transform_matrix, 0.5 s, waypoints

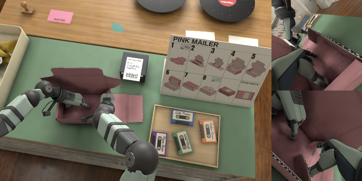R 589 -136 43, 0 0 -100, 100 2 0, 59, tips 9 -9 103, 12 88 104, 5 37 62, -8 34 56. L 594 -3 11, 1 -1 -100, -2 100 -1, 61, tips 13 12 103, 13 -88 104, 5 -37 62, -8 -33 56. Base. Camera 225 -263 1100, 38 0 -92, 1 -100 1
right matrix: -0.021 1.000 0.002 0.589 1.000 0.021 0.002 -0.136 0.002 0.002 -1.000 0.043; gripper: 0.059; thumb: 0.009 -0.009 0.103; index: 0.012 0.088 0.104; middle: 0.005 0.037 0.062; ring: -0.008 0.034 0.056
left matrix: -1.000 -0.017 0.005 0.594 -0.017 1.000 -0.006 -0.003 -0.005 -0.006 -1.000 0.011; gripper: 0.061; thumb: 0.013 0.012 0.103; index: 0.013 -0.088 0.104; middle: 0.005 -0.037 0.062; ring: -0.008 -0.033 0.056
base: 0.000 0.000 0.000

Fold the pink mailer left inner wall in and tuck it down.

right matrix: -0.021 1.000 0.001 0.588 1.000 0.021 0.003 -0.108 0.003 0.001 -1.000 0.042; gripper: 0.062; thumb: 0.016 -0.012 0.103; index: 0.013 0.090 0.103; middle: 0.005 0.036 0.063; ring: -0.008 0.034 0.055
left matrix: -1.000 -0.019 0.000 0.593 -0.019 1.000 -0.002 -0.002 0.000 -0.002 -1.000 0.006; gripper: 0.045; thumb: 0.015 0.007 0.105; index: 0.014 -0.075 0.107; middle: 0.005 -0.037 0.063
